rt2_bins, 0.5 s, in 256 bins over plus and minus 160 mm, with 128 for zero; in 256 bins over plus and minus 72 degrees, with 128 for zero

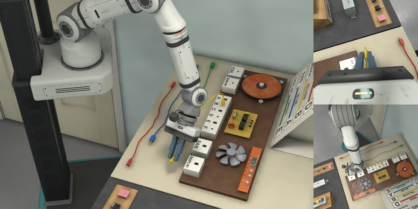R 356 -414 77, -38 -47 -80, -77 64 0, 12. Base. Camera 227 -1627 1399, 5 75 -66, 99 -10 -4

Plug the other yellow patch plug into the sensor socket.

0 145 158 130 131 117 147 255 128 128 128
